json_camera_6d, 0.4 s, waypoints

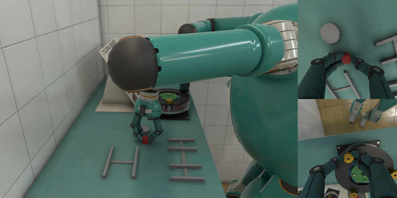R 153 -47 1026, 0 92 39, -12 39 -91, 15, tips 0 -16 144, 12 17 146, -12 16 146. L -9 128 793, -6 90 43, 87 26 -42, 14, tips 0 15 146, 12 -16 146, -12 -15 147. Base. Camera 452, 0 -92 -39
{"right": {"position": [0.153, -0.047, 1.026], "rotation": [0.993, 0.044, -0.111, -0.120, 0.392, -0.912], "gripper": 0.015, "thumb": [0.000, -0.016, 0.144], "index": [0.012, 0.017, 0.146], "middle": [-0.012, 0.016, 0.146]}, "left": {"position": [-0.009, 0.128, 0.793], "rotation": [0.489, -0.347, 0.800, 0.870, 0.257, -0.420], "gripper": 0.014, "thumb": [0.000, 0.015, 0.146], "index": [0.012, -0.016, 0.146], "middle": [-0.012, -0.015, 0.147]}, "base": [0.000, 0.000, 0.000]}

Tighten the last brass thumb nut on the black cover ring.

{"right": {"position": [0.154, -0.048, 1.026], "rotation": [0.580, 0.318, -0.750, -0.815, 0.233, -0.531], "gripper": 0.000, "thumb": [0.000, 0.005, 0.134], "index": [0.012, 0.001, 0.140], "middle": [-0.012, -0.002, 0.139]}, "left": {"position": [-0.009, 0.128, 0.793], "rotation": [0.489, -0.347, 0.800, 0.870, 0.257, -0.420], "gripper": 0.000, "thumb": [0.000, 0.004, 0.141], "index": [0.012, -0.006, 0.142], "middle": [-0.012, -0.007, 0.144]}, "base": [0.000, 0.000, 0.000]}
